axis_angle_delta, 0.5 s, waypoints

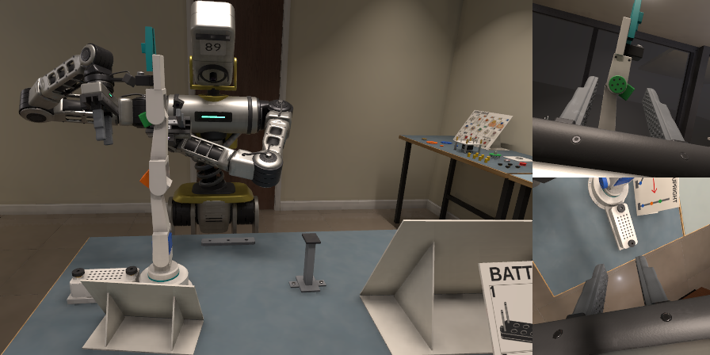R 355 -265 342, 43 13 -89, 90 -9 42, 35. L 393 -114 408, 89 1 47, 0 -100 1, 55. Base. Camera 1268 3 513, -95 14 -28, 14 99 4

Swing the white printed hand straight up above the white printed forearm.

done
